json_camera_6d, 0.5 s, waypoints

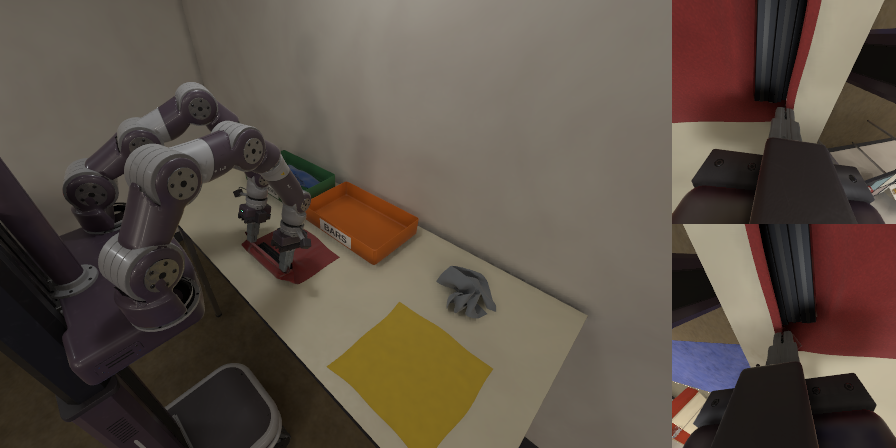R -159 130 983, -22 89 41, 69 -16 70, 2. L -288 47 1090, -21 89 41, -69 16 -70, 1. Base. Camera 760, -3 -78 -62
{"right": {"position": [-0.159, 0.130, 0.983], "rotation": [-0.688, -0.438, 0.579, 0.692, -0.155, 0.705], "gripper": 0.002}, "left": {"position": [-0.288, 0.047, 1.090], "rotation": [0.689, 0.435, -0.580, -0.693, 0.159, -0.703], "gripper": 0.001}, "base": [0.000, 0.000, 0.000]}

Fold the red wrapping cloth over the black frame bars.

{"right": {"position": [-0.150, 0.135, 0.994], "rotation": [-0.685, -0.436, 0.584, 0.668, -0.057, 0.742], "gripper": 0.004}, "left": {"position": [-0.279, 0.051, 1.104], "rotation": [0.689, 0.435, -0.579, -0.662, 0.054, -0.747], "gripper": 0.000}, "base": [0.000, 0.000, 0.000]}
